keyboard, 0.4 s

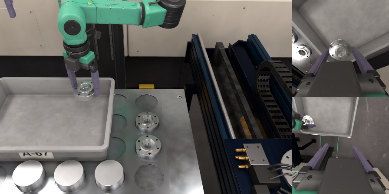R -403 323 657, 0 100 0, -100 0 -2, 80. L -178 542 599, 1 100 1, -91 0 42, 75. Camera 643, 2 69 72, 100 -2 0

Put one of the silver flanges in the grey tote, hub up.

L> a2 f1 s1 x10
